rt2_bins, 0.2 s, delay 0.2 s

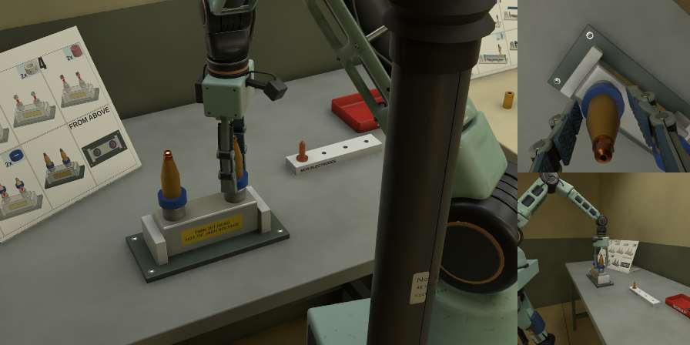R 489 182 131, -1 0 -100, -91 41 1, 56. Base. Camera -476 335 775, 82 -17 -55, -21 -98 -2

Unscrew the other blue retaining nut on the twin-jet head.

0 128 128 128 126 128 46 189 128 128 128
